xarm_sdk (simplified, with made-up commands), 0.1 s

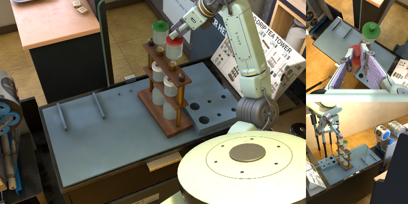R 692 -236 454, 53 27 -80, 45 -89 0, 17. Base. Camera -32 303 1111, 57 -35 -74, -53 -85 0
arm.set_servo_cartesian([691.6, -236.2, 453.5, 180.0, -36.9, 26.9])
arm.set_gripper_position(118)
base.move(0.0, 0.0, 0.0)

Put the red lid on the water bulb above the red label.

arm.set_servo_cartesian([691.6, -236.0, 448.4, 180.0, -36.8, 27.0])
arm.set_gripper_position(69)
base.move(0.1, -0.1, 0.0)
